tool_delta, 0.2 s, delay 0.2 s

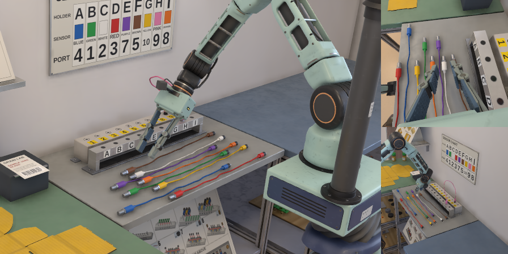R -49 772 1635, -43 78 -44, -81 -12 58, 31. Base. Camera 855, 4 39 92, 100 -9 0

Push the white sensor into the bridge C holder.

R496498524500514520500 B500500500
